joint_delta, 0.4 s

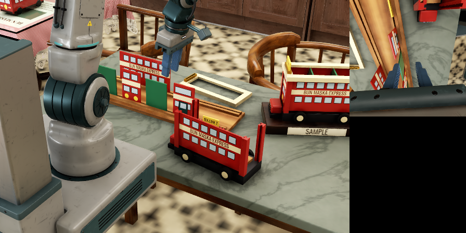R joints -9 9 -18 128 17 46 72, 418 -15 176, 1 16 -99, -100 7 0, 32. Torso joints 505. Base. Camera -647 -651 774, 74 43 -52, 51 -86 1

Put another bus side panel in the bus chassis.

R432568547404514509593500 B500500500
